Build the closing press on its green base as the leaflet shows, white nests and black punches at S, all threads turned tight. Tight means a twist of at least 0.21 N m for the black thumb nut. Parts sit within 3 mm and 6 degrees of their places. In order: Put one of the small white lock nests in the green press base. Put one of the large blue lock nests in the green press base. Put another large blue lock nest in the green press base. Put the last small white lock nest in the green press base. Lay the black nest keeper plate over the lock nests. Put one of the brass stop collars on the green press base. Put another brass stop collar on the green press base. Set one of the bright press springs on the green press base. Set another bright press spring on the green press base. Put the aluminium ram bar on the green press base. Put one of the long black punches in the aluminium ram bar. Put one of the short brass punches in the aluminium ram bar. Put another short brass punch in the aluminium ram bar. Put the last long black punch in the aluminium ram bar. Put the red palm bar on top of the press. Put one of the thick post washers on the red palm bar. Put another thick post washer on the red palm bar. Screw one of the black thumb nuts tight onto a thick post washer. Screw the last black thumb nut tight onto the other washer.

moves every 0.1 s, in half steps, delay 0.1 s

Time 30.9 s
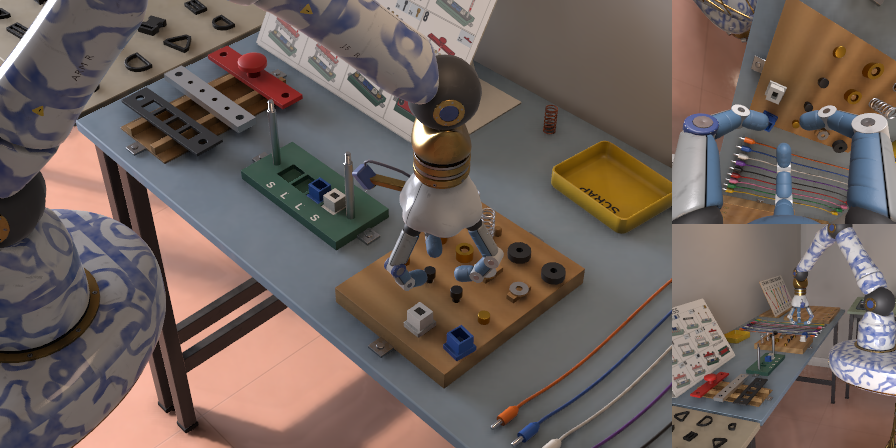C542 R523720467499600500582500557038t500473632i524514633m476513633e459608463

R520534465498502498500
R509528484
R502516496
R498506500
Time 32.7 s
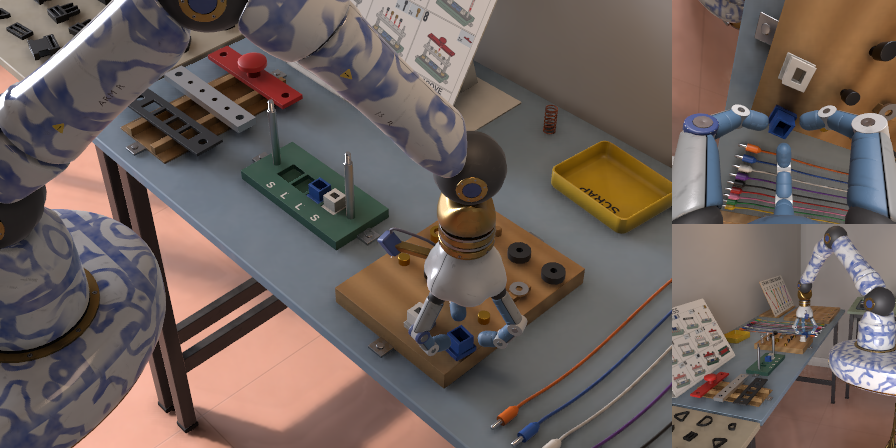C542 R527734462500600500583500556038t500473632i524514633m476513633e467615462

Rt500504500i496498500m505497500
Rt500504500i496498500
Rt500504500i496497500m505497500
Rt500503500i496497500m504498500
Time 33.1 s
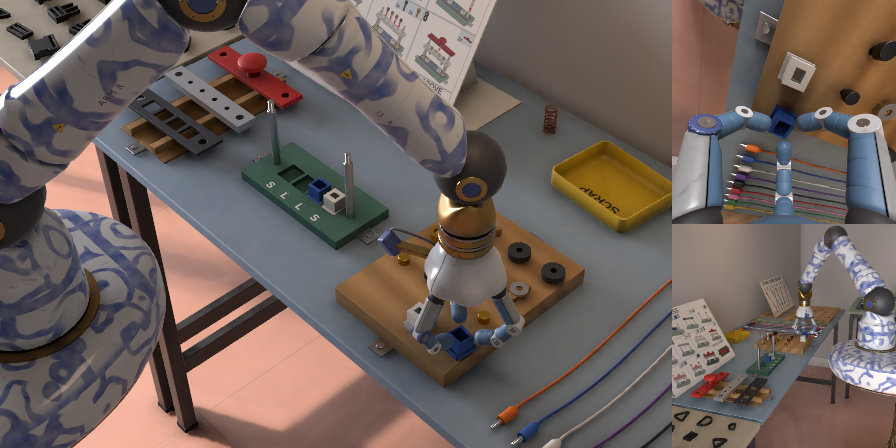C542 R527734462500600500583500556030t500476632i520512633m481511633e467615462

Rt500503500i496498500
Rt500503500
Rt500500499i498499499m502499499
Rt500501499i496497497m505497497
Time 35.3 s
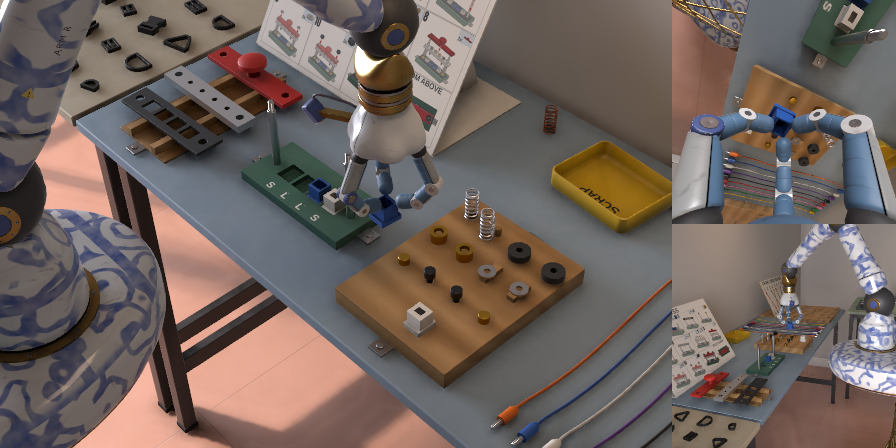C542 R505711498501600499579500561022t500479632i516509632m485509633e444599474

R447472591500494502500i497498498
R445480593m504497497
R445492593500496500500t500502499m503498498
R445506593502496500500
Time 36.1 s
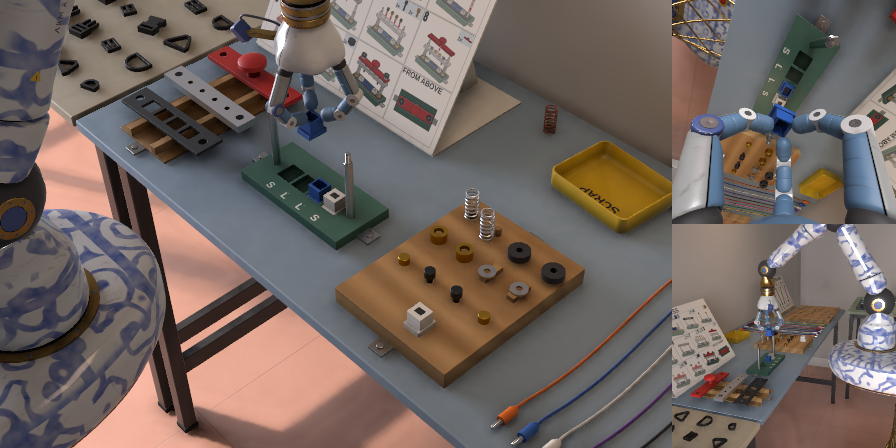C542 R482709536500600499576501565022t500479632i516509633m485509633e436599487

R489586519i496497498
R498590504t500504498i496497497m505497497
R500578500
R500556498
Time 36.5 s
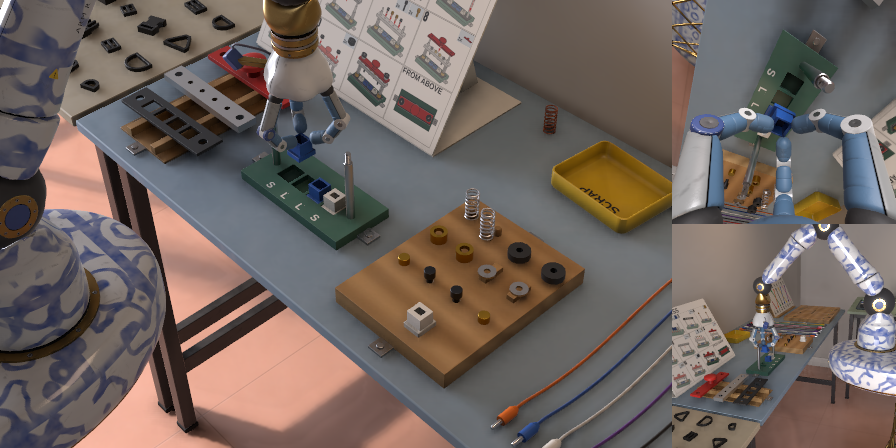C542 R479725542500600500575500566022t500479632i516509633m485508633e441606496

R500532498500500500500
R500514498
hold
hold
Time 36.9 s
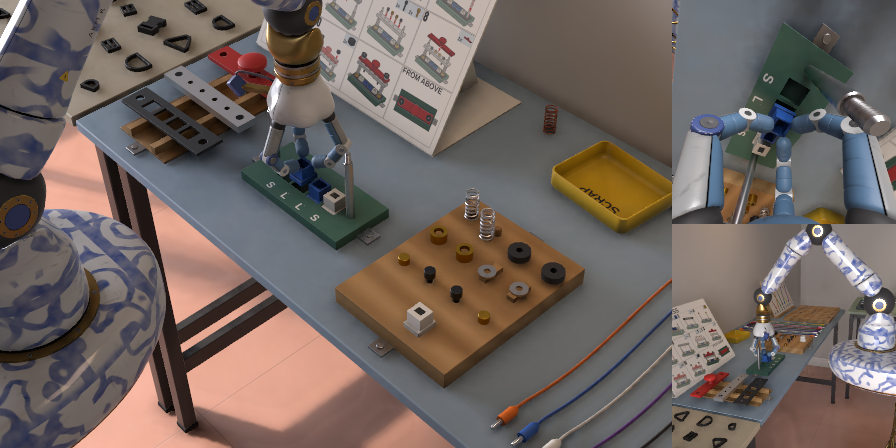C542 R479734542500600500575500566022t500479632i516509632m485509633e445610499

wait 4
R500500500
R502504500
R502508502
R504510502
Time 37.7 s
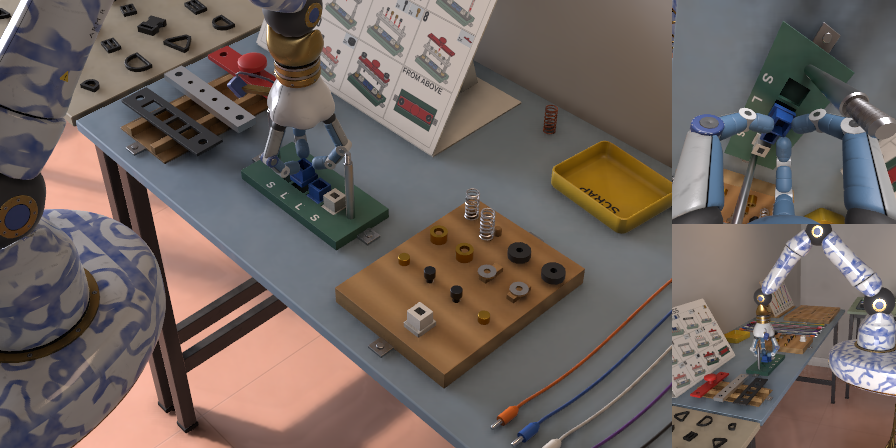C542 R479735542500600500575500566022t500479632i516509632m485509633e445610500

R502510500500498498500
R502508500
R500508500
R500510500
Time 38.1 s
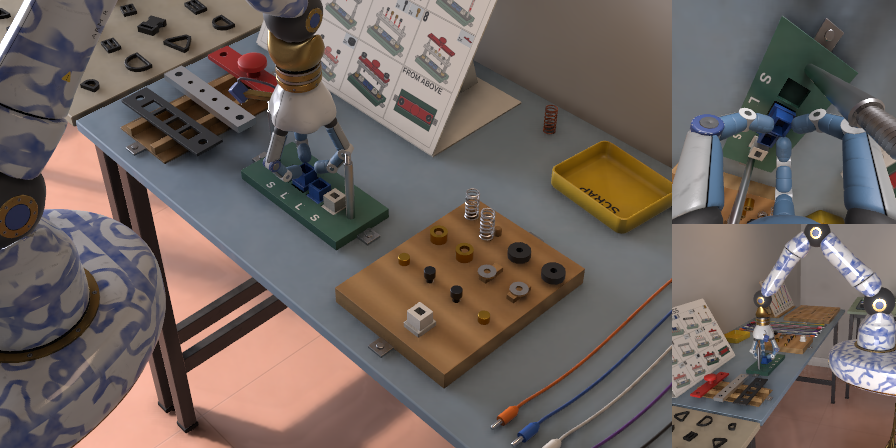C542 R479737542501600500575500567022t500479632i516509632m485508633e446612501

R500510500
R500498500t500505497i495496497m505496496
hold
hold
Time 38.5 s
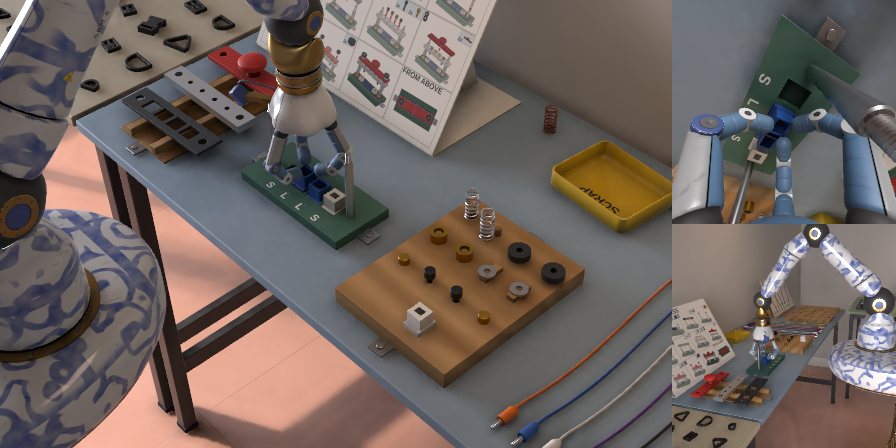C542 R479737542501600500575500567022t500479632i516509632m485508633e445612501

Rm505496497
hold
hold
R500502500t500504498i493497496m507497496
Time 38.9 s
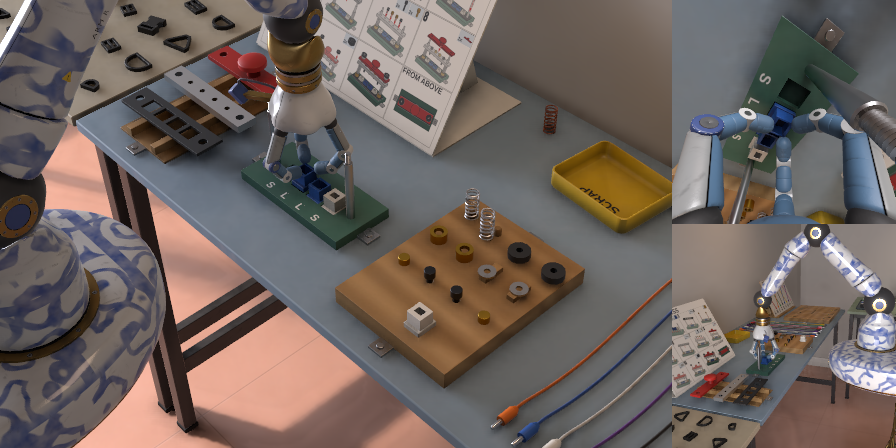C542 R479737542501600500575500567022t500479632i516509632m485508633e445612501

R500506500502500500500
R500510500504500500500
R500510498
R500508498502500500500
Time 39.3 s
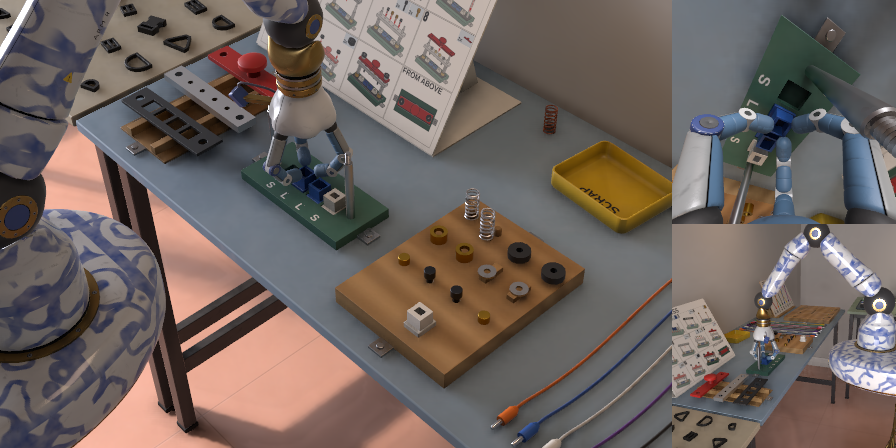C542 R479738542501600501575499567022t500479632i516509632m485508633e446612501

hold
R500502500
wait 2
Rt500502499i497498498m503498498
Rt500500499i499500500m501500500
Rt500499500i501501500m499500500
Rt500498500i502501500m498501500
Rt500497500i503502500m497502500
Rt500496500i503502500m497502500
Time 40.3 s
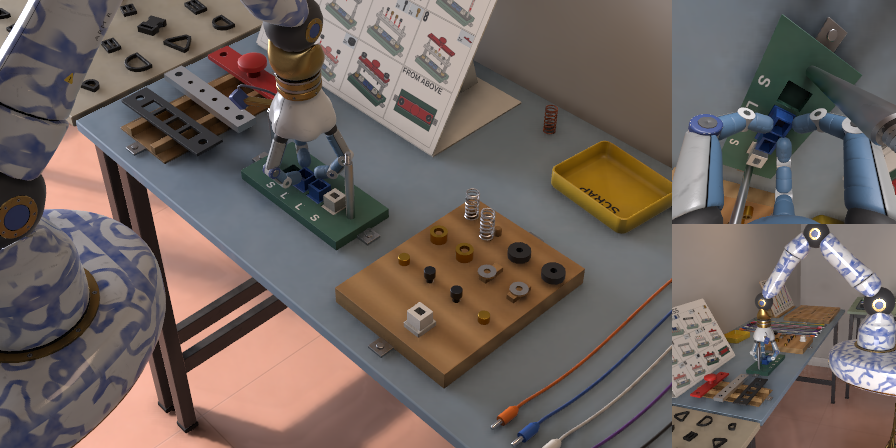C542 R479739542501600502575498567025t500477632i518510632m484509632e447612501

Rt500494500i506504500m491505500
Rt500496501m490505501
Rm491505501
Rm498501500
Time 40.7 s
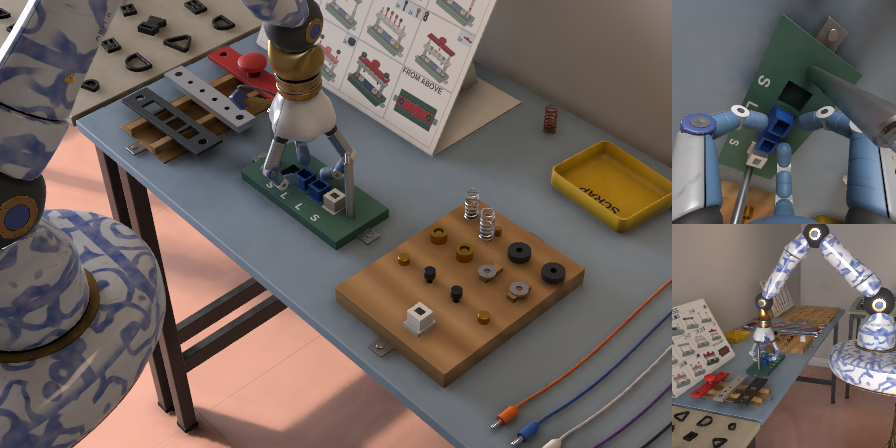C542 R479739542501600502575498567038t500472632i523513632m476514632e447612501

hold
Rt500501500m502499500
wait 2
R500482500
R500460500
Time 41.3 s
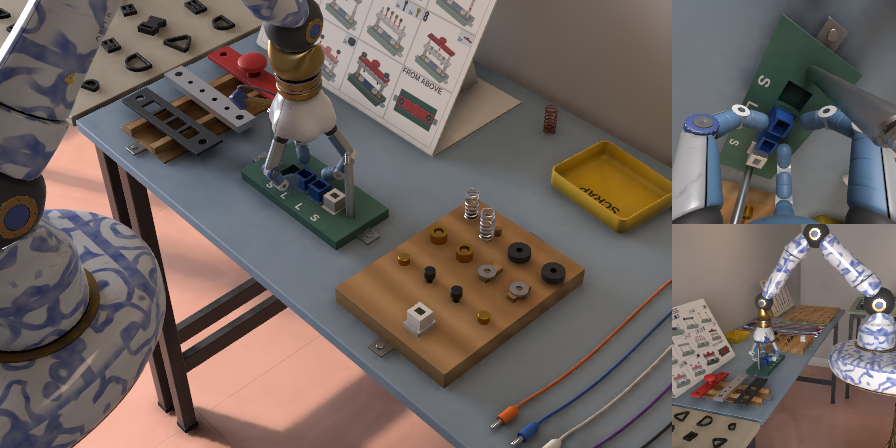C542 R479739542501600502575498567039t500473633i524513633m476514633e447612501

R500432500
R500412498
R500404496
R503410490
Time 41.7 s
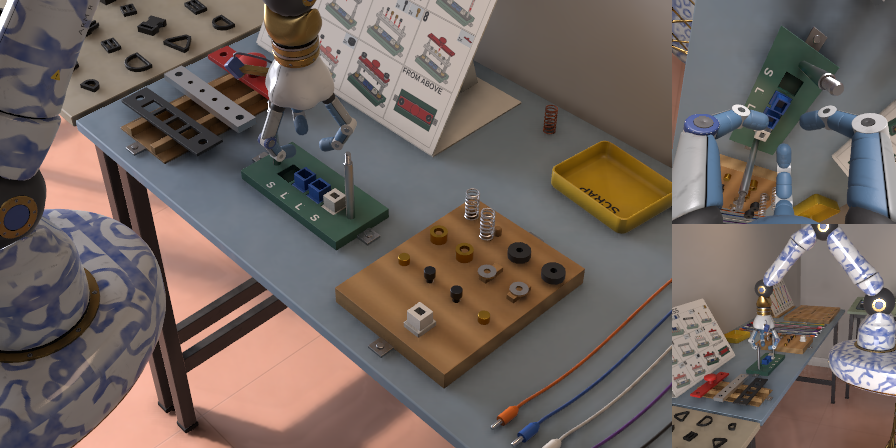C542 R479723542501600502575498567039t500473633i524514633m476514633e442606495

R514432473
R525458451
R536482428
R545496412
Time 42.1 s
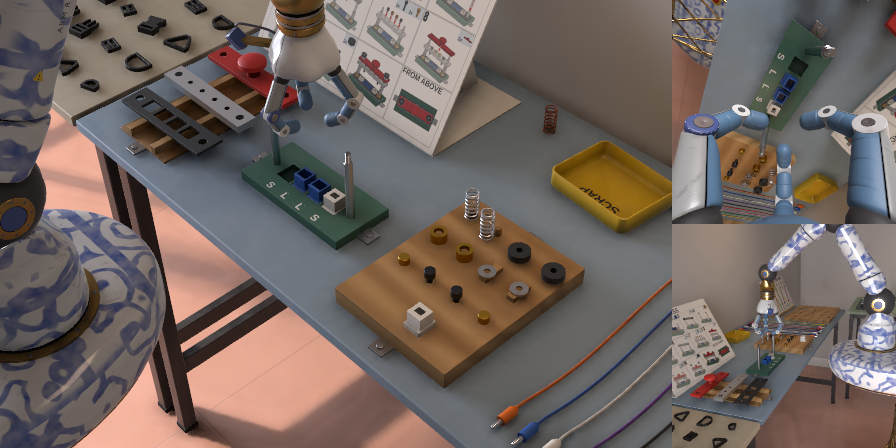C542 R484711532501600502575498567039t500473633i524514633m476514633e437599485

R549500403498500500500
R549500401
R549504403498502500500
R549508403498502500500
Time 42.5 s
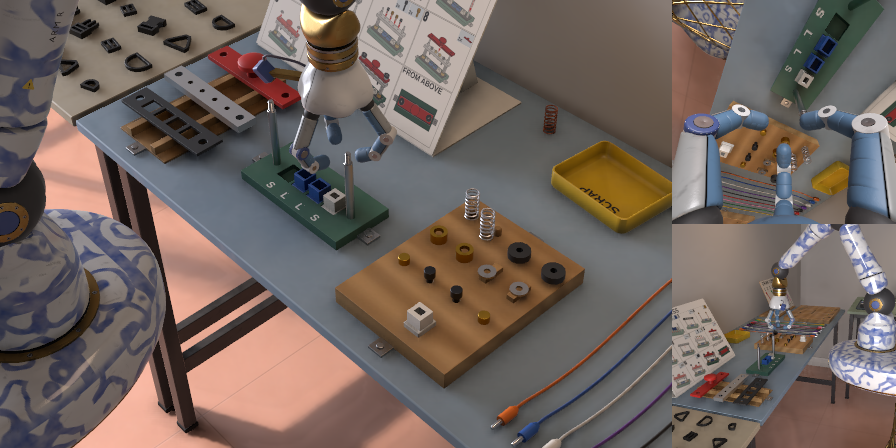C542 R493711514501600502575498567039t500473633i524514633m476514633e438597479

R549516405
R547522404498500500500
R547526404
R547526406498500500500
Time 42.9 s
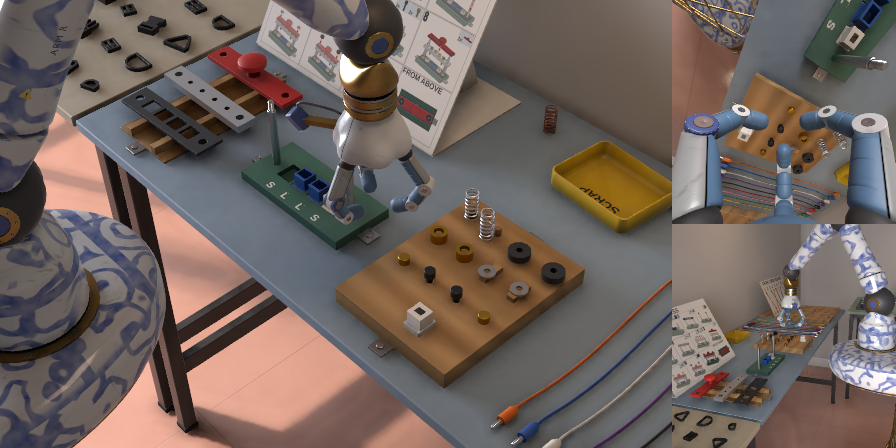C542 R505715491500600502575499566039t500473633i524514633m476514633e446599471

R547526406
R543528412498502500500
R534532432
R522536455
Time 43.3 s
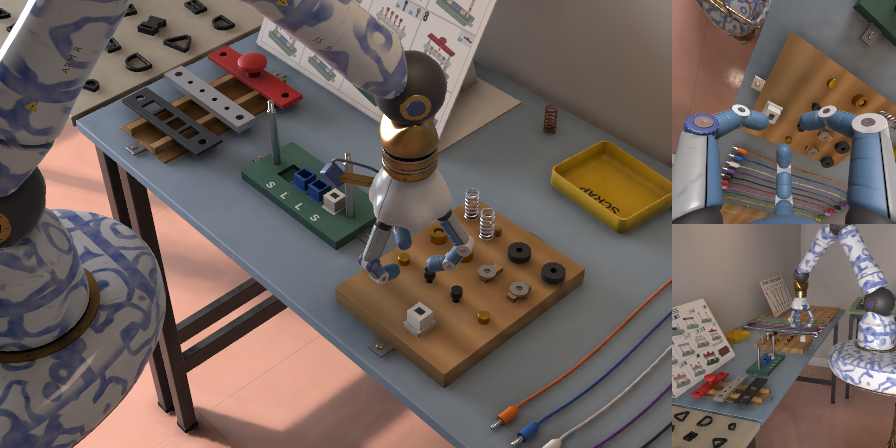C542 R513721475499600501575500566039t500473633i524514633m476514633e452603467

R513532477
R504524492
R500512500
hold
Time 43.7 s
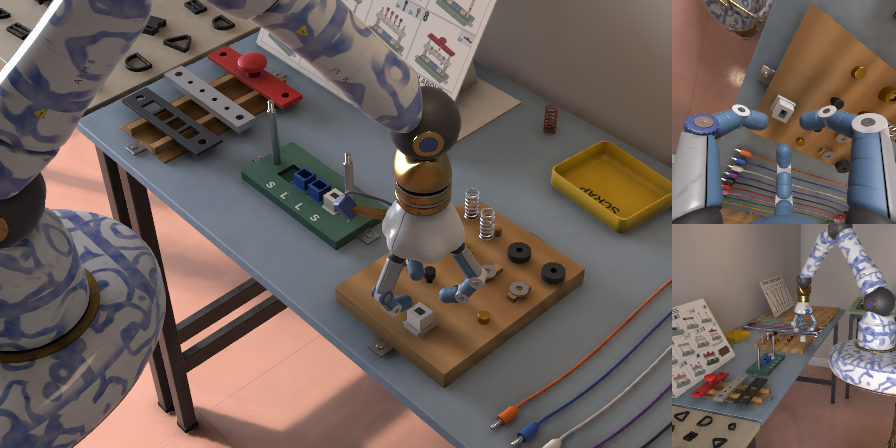C542 R515727471500600501575500566039t500473633i524514633m476514633e457606465

hold
hold
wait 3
R500510500498498500500
R500520502
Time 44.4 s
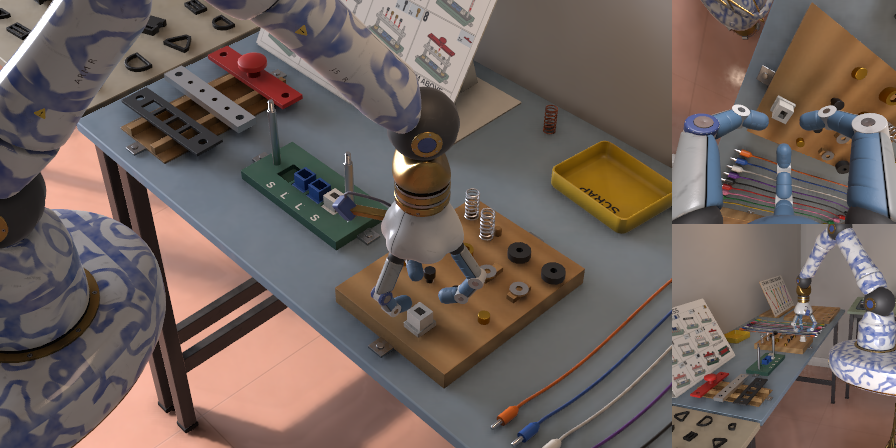C542 R515727471500600501575500566039t500473633i524514633m476514633e458606465

R500528502
R498530500
R500524500
R500516500
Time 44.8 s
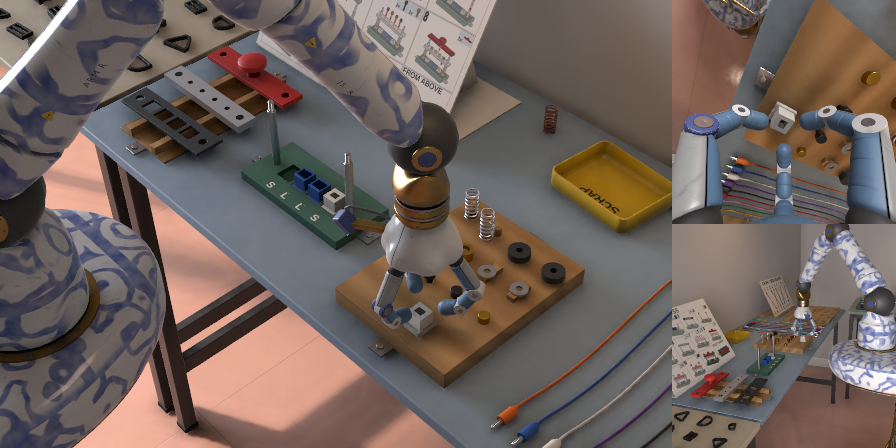C542 R515733471500600500575500566039t500473633i524514633m476514633e460609466

R500508500
hold
hold
Rt500503500i498499500m502499500
Rt500505500i496498500m504498500
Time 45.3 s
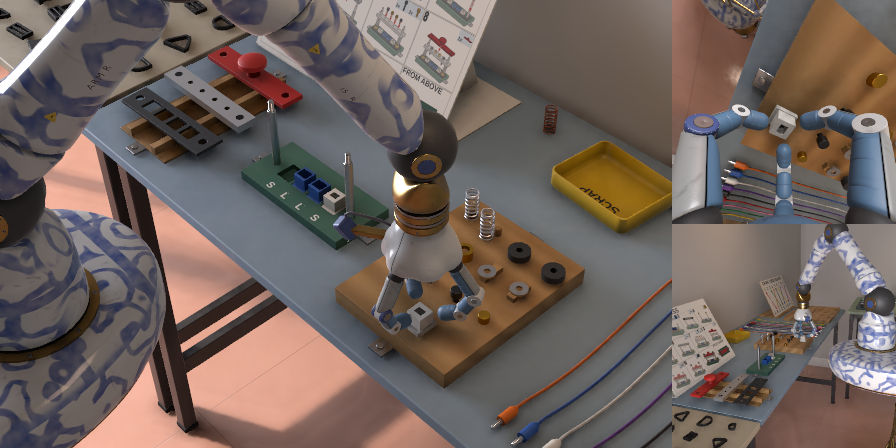C542 R515734471500600500575500566039t500473633i524514633m476514633e462610466

Ri496498500m504498500
Rt500503500i496498500m504498500
Rt500503500i496498500m504497500
Rt500503500i496498500m504497500
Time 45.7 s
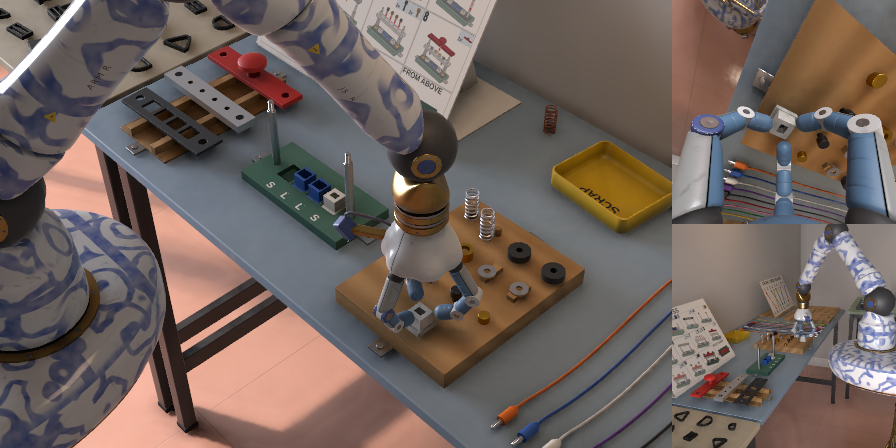C542 R515734471500600500575500566029t500478633i519511633m480512633e462610466

Rt500503500i497498500
Rt500503498i494497497m506497497
Ri495497497m505498497
hold
hold
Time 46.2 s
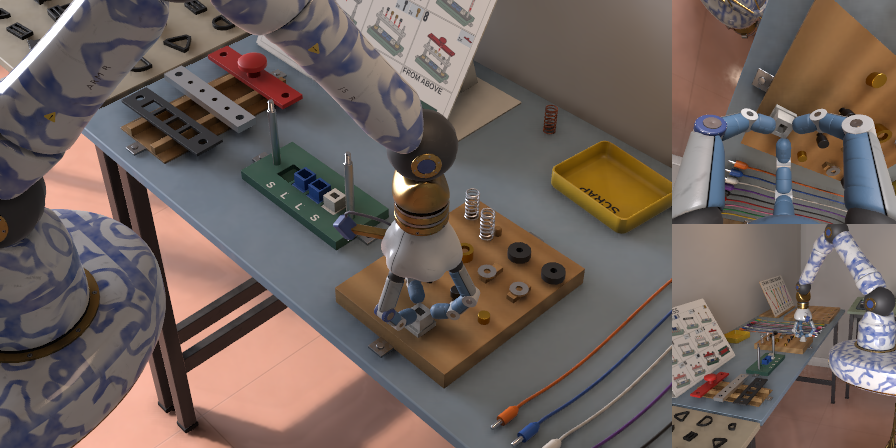C542 R515734471500600500575500566022t500481632i516509632m483509632e462610466

Ri495497497m505498497
Rt500503498i494497496m506497496
Ri493497496m507497496
Rt500504498
R500498500i492496495m508496495
R500484502t500505497i491496494m509496494
R496466508
R485458527i491496495m509496495
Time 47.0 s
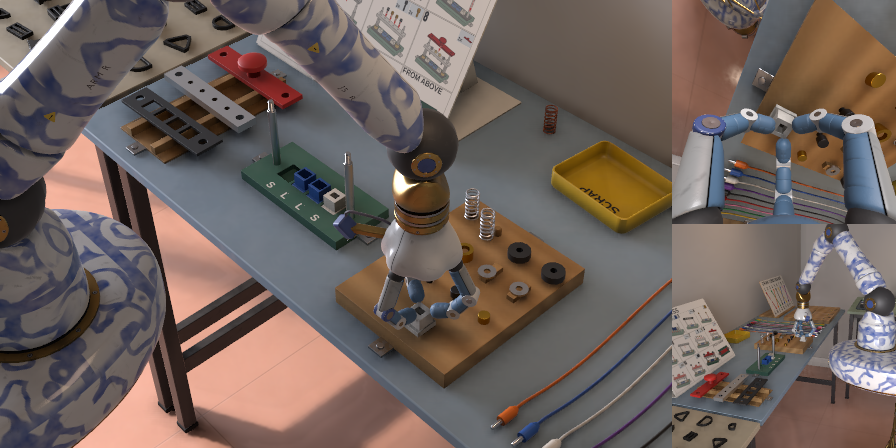C542 R515732471500600500575500566022t500481632i516509632m483509632e460608466

R471458551
R462456570m508496495
R456452582t500504498i492496495
R453452588
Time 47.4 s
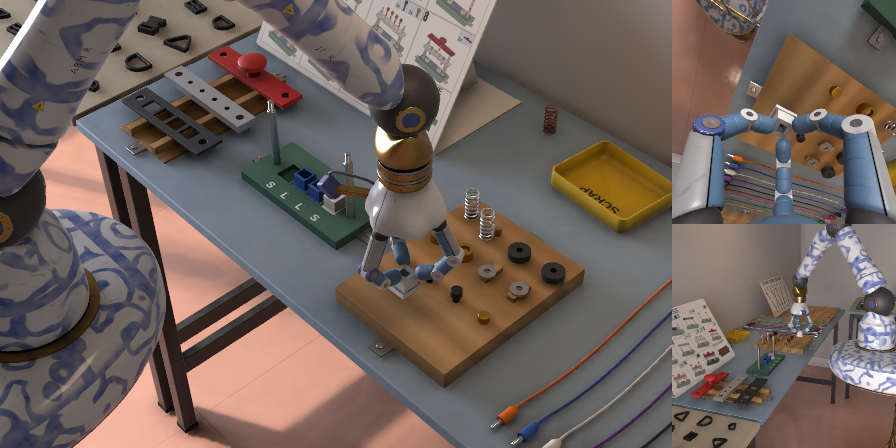C542 R509723483500600500575500566022t500481632i516509632m483509632e450602471

R453452588
R453452588
R451452585
R451456587
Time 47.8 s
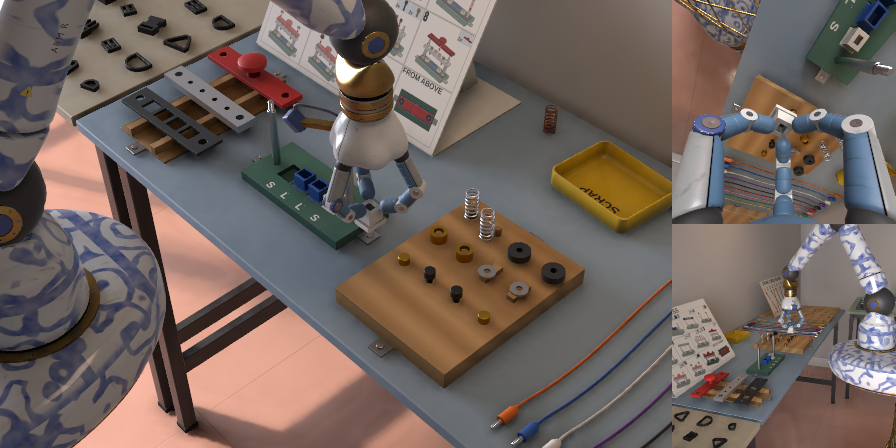C542 R500714499501600499575500566022t500481632i516509632m483509632e442598475

R451460589502500502500i493497496
R451472593m507497496
R451486595
R449496595
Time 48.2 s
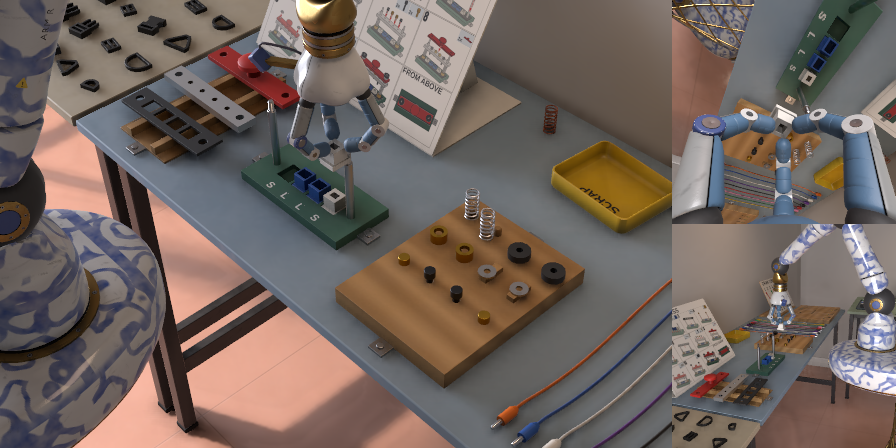C542 R490705518500600500575500566022t500481632i516509632m483509632e435596479

R449498595
R449502591
R453508586
R466528564
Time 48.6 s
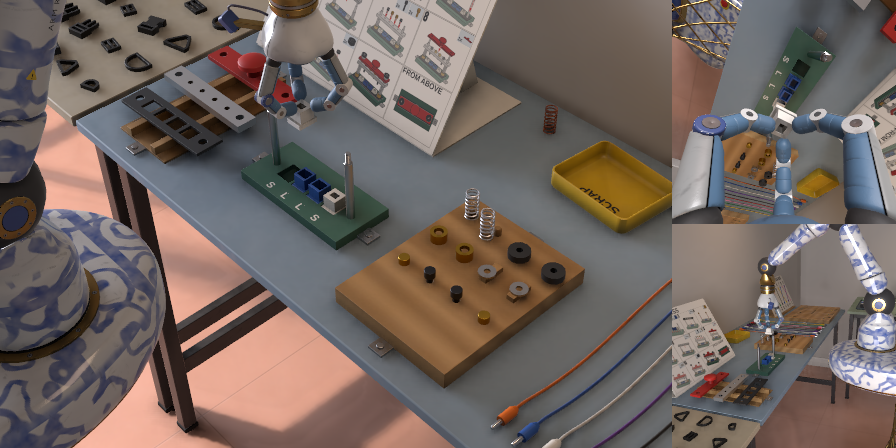C542 R479705538500600499575501566022t500481632i516509632m483509632e433598487

R480550539
R491578518
R498596506
R500596500
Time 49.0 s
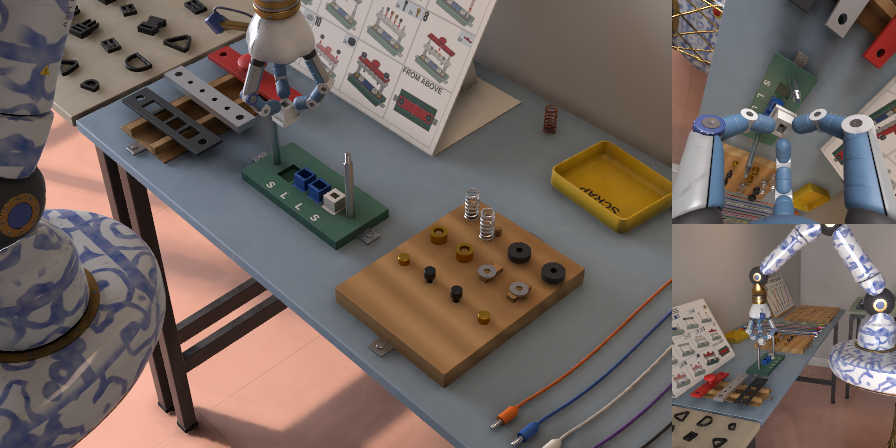C542 R473715547500600499575501566022t500481632i516509632m483509632e436603495

R500580498
R500554496
R502530498
R502512498
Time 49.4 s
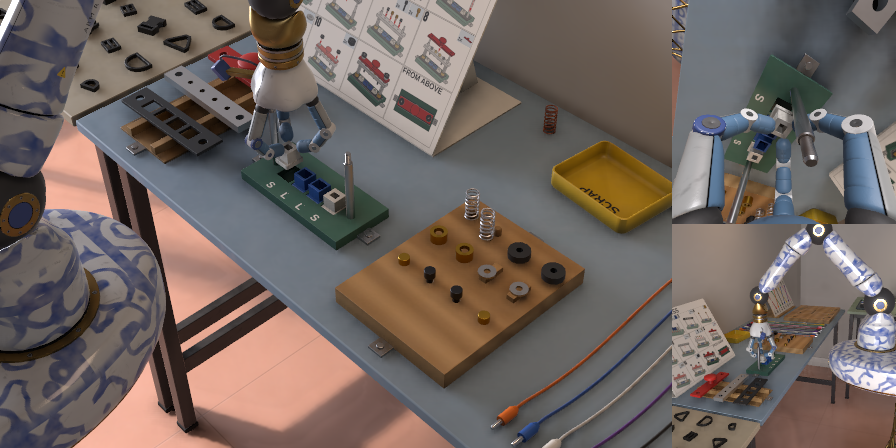C542 R473733547500600499575501566022t500481632i516509632m483509632e442610502

R500504500
hold
Rt500503498
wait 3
R500502500
R500504500
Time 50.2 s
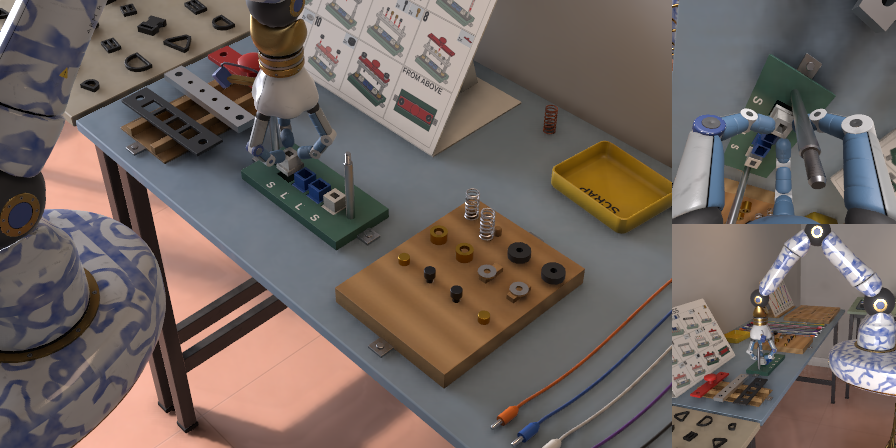C542 R473734547500600500575500566022t500481632i516509632m483509632e442611502

R500508500498498500500
R502508500
R502508500
R500508500
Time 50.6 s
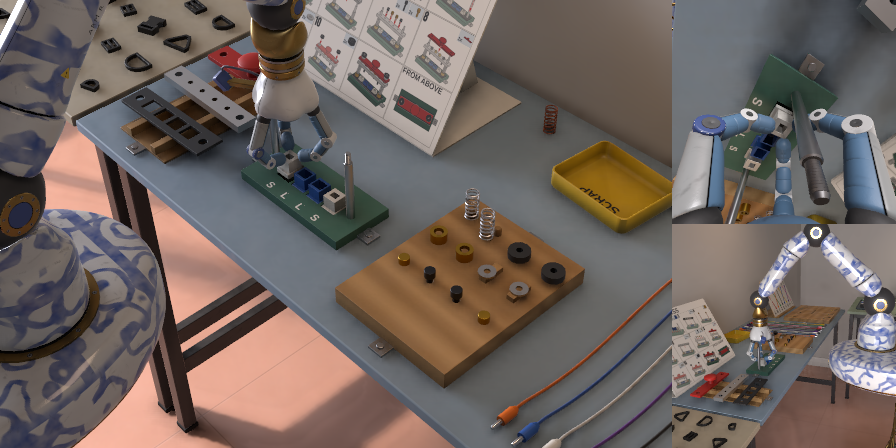C542 R473736547500600499574501567022t500481632i516509632m483509632e443612503

R500510500
R500510500
R500510500
R500508500i491497495m508496495
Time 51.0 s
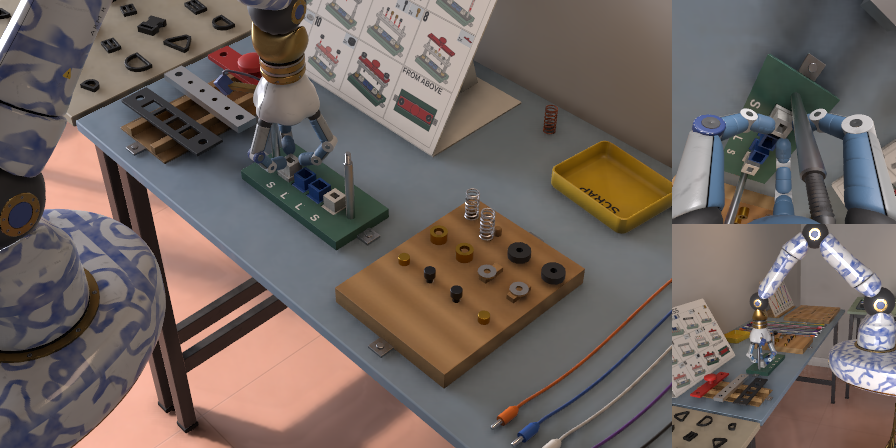C542 R473737547500600499574501567022t500481632i516509632m483509632e443613504

R500504500
hold
hold
R500500500
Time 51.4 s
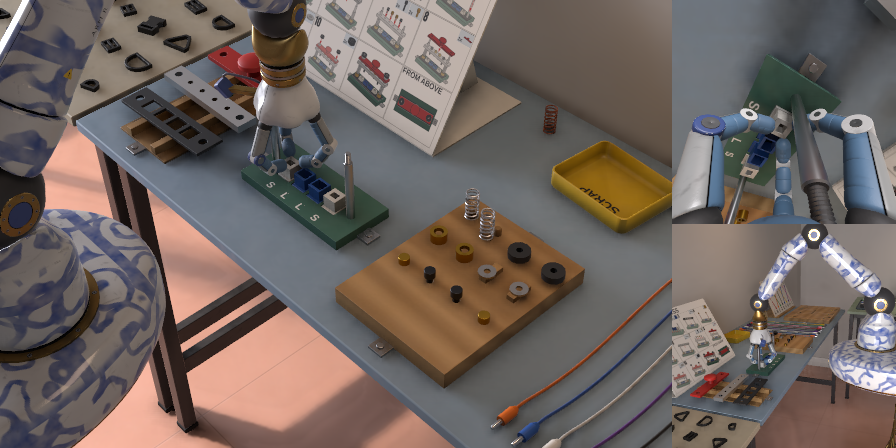C542 R473738548500600499574501567022t500480632i516509632m483509632e444613505

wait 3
Rt500502499i495498497m505498497
Rt500501500i499500500m501500500
Rt500499500i501500500m499500500
Rt500498500i502501500m498501500
Rt500497500m497501500
Rt500497500i503502500m497502500
Rt500494500i506504500m493504500
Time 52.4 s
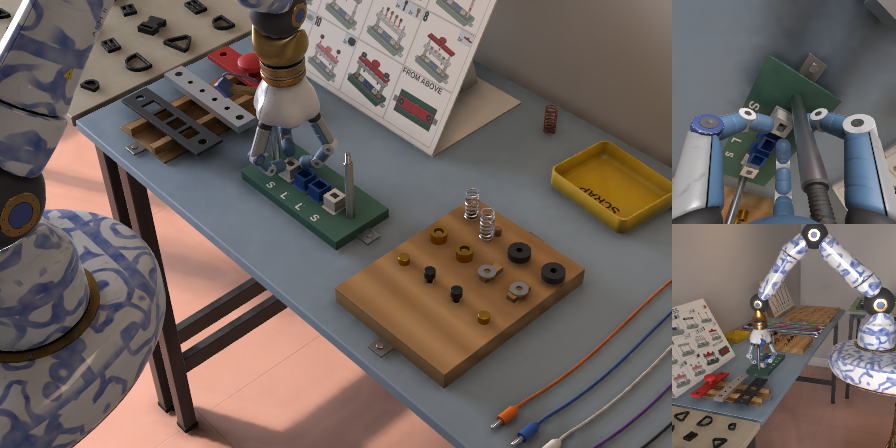C542 R473738548500600499574501567026t500478632i518510632m482509632e444613505

Rm493505500
Rm494505501
Rm496504501
hold
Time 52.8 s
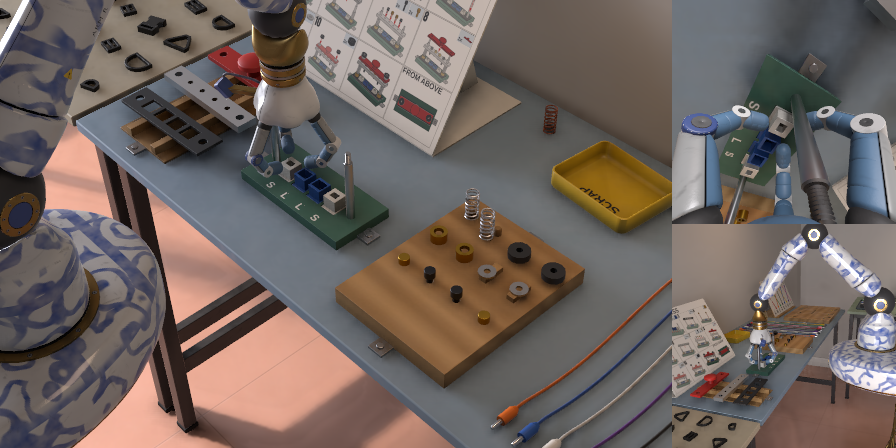C542 R473738548500600499574501567038t500473632i523513632m476513631e444613505

Rm498503502
Rm498502502
Rm501499500
Rm502498499
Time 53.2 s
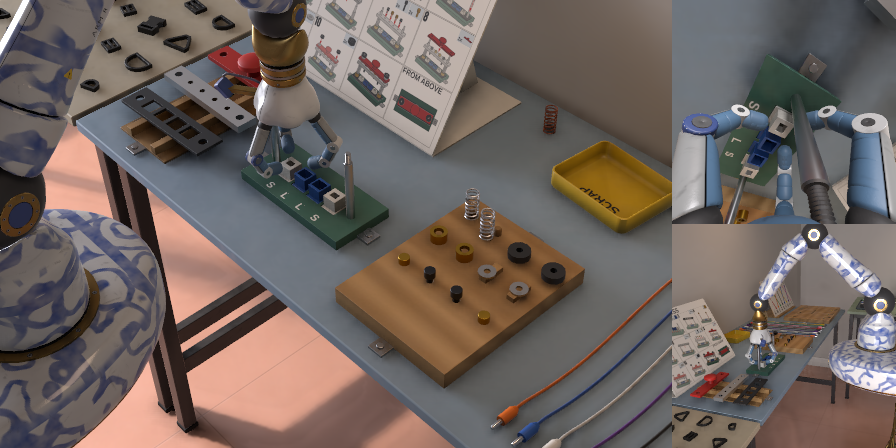C542 R473738548500600499574501567041t500473632i524513632m473516633e444613505

R500494500
R500478500
R500454498m501499500
R500426498
R498406500
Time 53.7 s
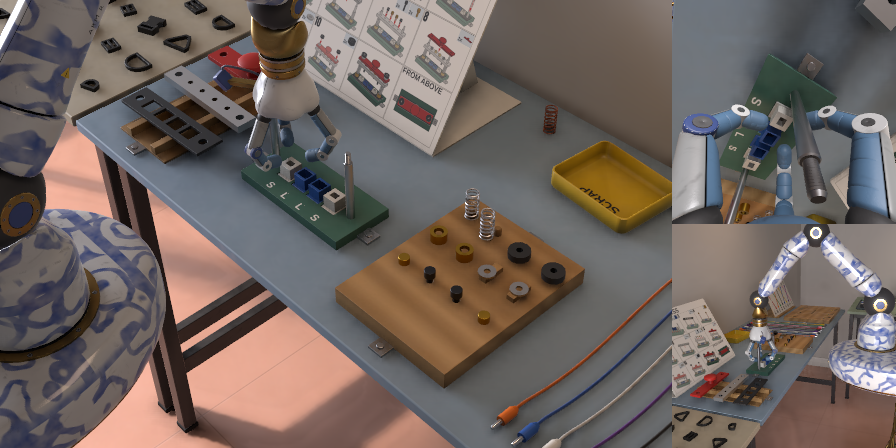C542 R474732547500600499574501567039t500473632i524513632m476514632e440608501

R494400502
R483414509t500504500i496498500m503498500
R465442522m504498500
R442468537t500504500m504498500
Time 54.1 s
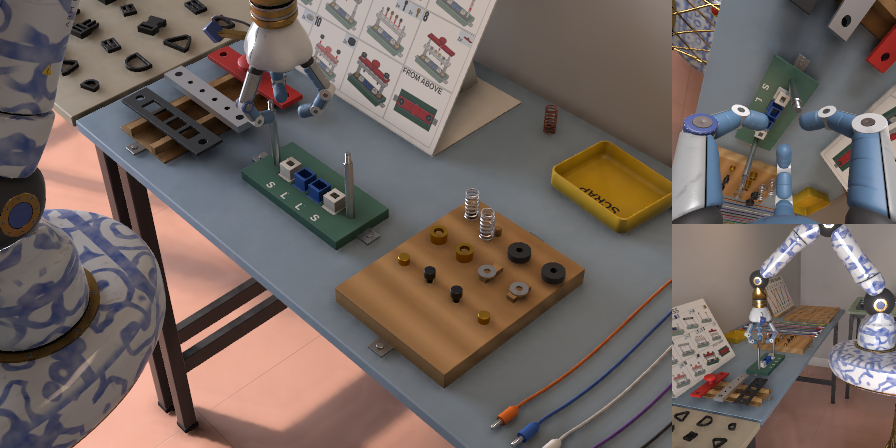C542 R471713549500600499574500567035t500474632i522513632m477513632e433601494

R421488548500498502500t500503500i496498500m504498500
R409504555m504498500
R407518557500498500500t500503500
R409528555t500502499i496498498m504498498
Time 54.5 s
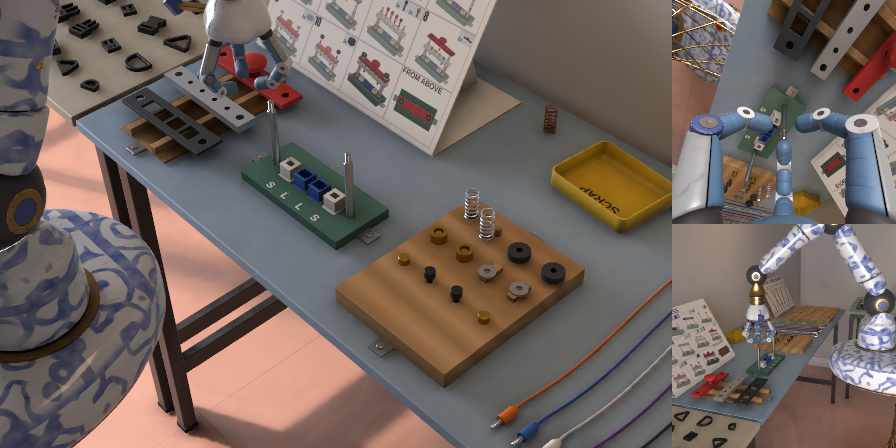C542 R457711557500600499574501567027t500478632i518511632m481511632e428601497

R409538553502498500500t500499500i500499500m501500500
R411544553t500501500i498498499m502498499
R413546553t500505498i493496496m507496496
R421546548t500500501i500500501m500500501
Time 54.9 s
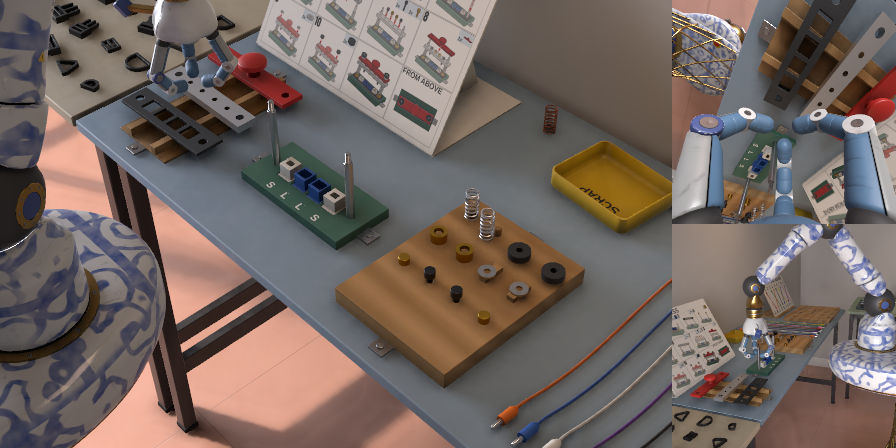C542 R435719570500600499573500568022t500479632i516509631m484509632e421607509

R440548537t500500501i503502502m497502502
R461546522
R481534511
R494522502502498500500m499500500
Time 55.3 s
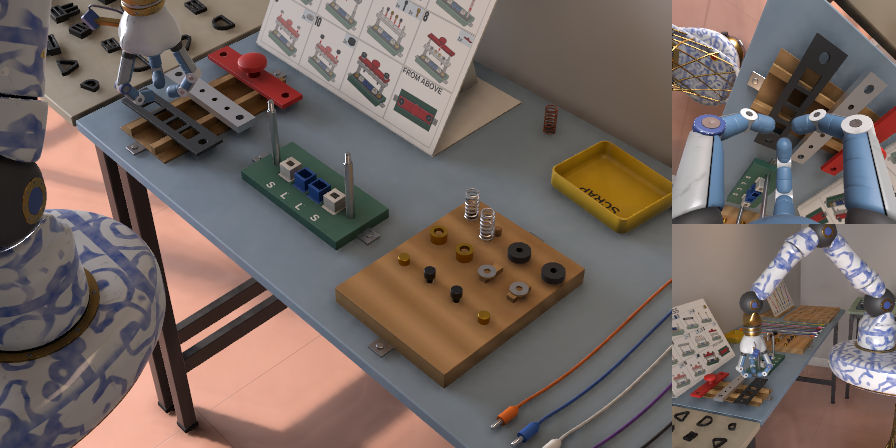C542 R424729577500600499573500568023t500480632i517510632m483510632e418613517

hold
hold
hold
hold
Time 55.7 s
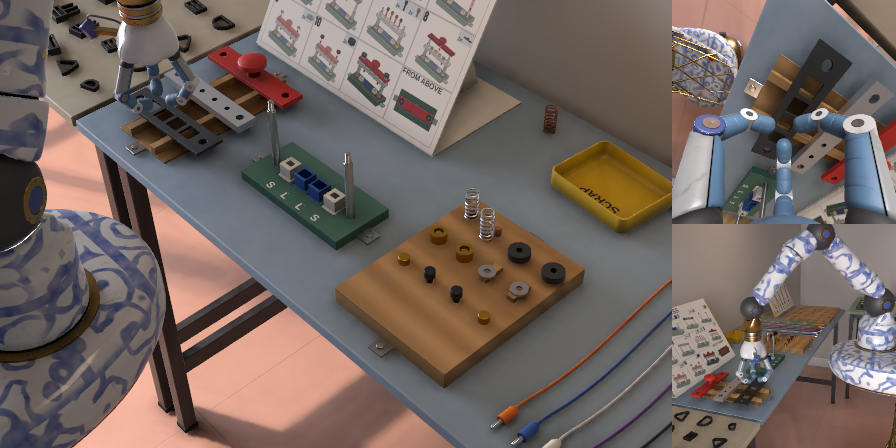C542 R424731577500600500573500569024t500480633i518510633m483510632e418613517

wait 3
R500514500
R500530498
R500542498500502500500
R500546496
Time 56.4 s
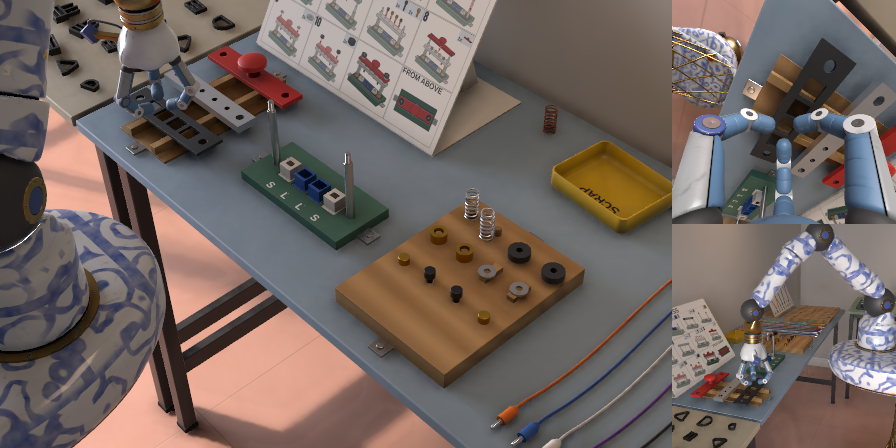C542 R424734577500600500573500569024t500480633i518510633m483510632e419614518

R500536498
R502524500
R502510500
hold
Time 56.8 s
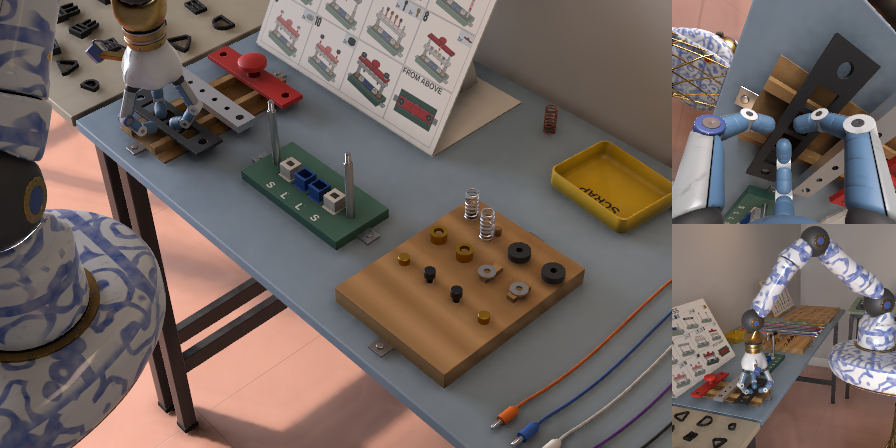C542 R424742577500600500573500568023t500480633i517510632m483510632e419618522

hold
Rt500503500i498499501m501499501
Rt500505500i496498501m503498501
Rt500505500m503498501
Rt500499500i496498500m504498501
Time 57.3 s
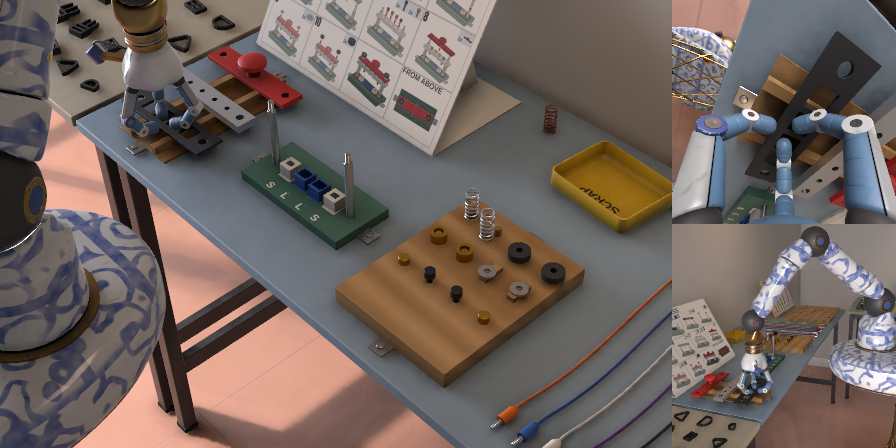C542 R424742577501600500573499568019t500483633i516509633m485509632e419618522

Ri495497500m504498501
Rm504497500
Rt500505498i496497497m503498497
Rt500505498
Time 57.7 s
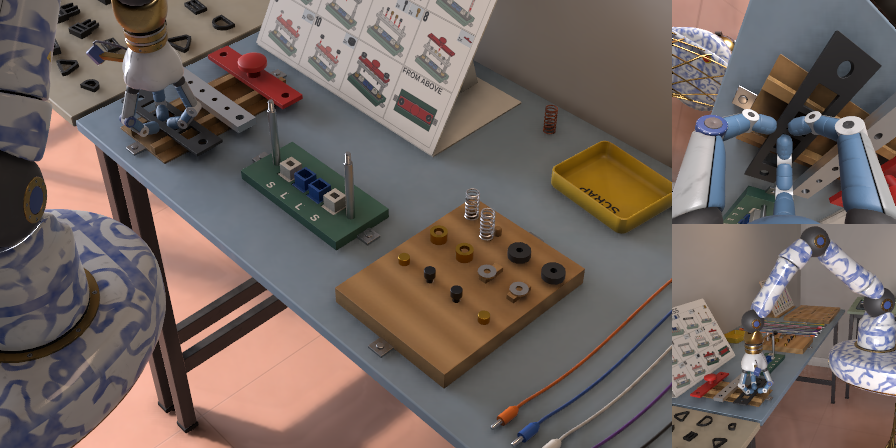C542 R424742577501600500573500568013t500482633i511507633m489507633e419618522

Rt500506498i497498496m503498497
Ri496497497
Rt500505498i496496497m503496498
R500498500t500505498i495495496m504496497
R500486500t500506497i494495495m505495496
R504468498
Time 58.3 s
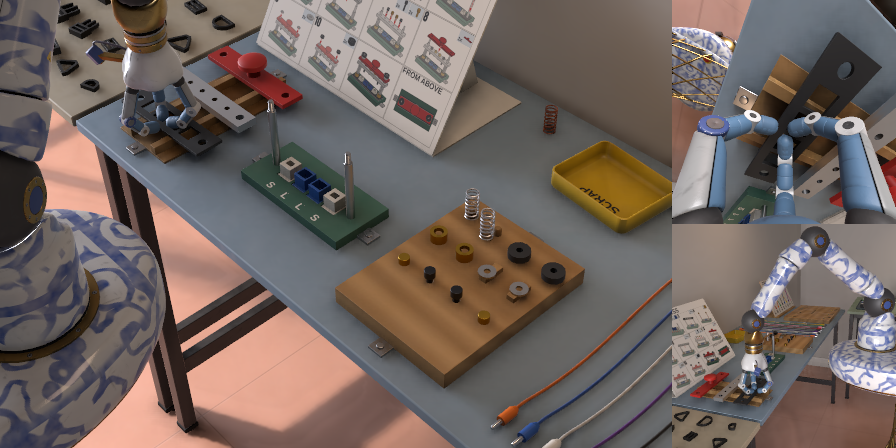C542 R424741577500600500573500568012t500484633i510507632m490508632e419618521

R517452487t500507496i493494494m506495495
R533444474t500508496i492494494m507494495
R550440461t500508495i491493493m508494494
R563438453500502500500t500509495i491493492
